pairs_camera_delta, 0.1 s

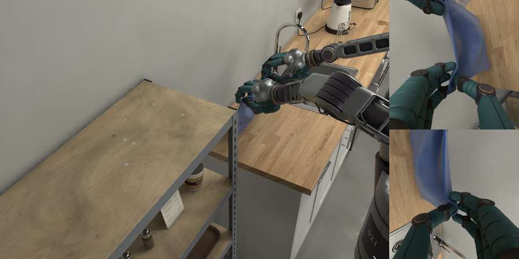R 376 -285 2011, -69 17 71, -52 -80 -31, 2, tips 0 -8 231, 37 0 231, 0 22 236, -37 6 231. L 243 -145 1863, -44 0 90, 37 91 18, 0, tips 0 4 229, 37 -6 232, 0 -23 237, -37 -5 231. Camera 2309, -6 -76 -65

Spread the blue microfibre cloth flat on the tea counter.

R: position x=+25 y=+42 z=+19 rotation rx=-0.9 ry=+2.0 rz=-1.6 grip=-2 thumb thumb_x=+0 thumb_y=+15 thumb_z=-7 index index_x=+0 index_y=-1 index_z=+0 middle middle_x=+0 middle_y=-16 middle_z=-6 ring ring_x=+0 ring_y=+0 ring_z=+0 | L: position x=+24 y=+43 z=+19 rotation rx=-1.4 ry=+1.1 rz=-0.5 thumb thumb_x=+0 thumb_y=-11 thumb_z=-5 index index_x=+0 index_y=+1 index_z=-1 middle middle_x=+0 middle_y=+18 middle_z=-6 ring ring_x=+0 ring_y=+0 ring_z=+0
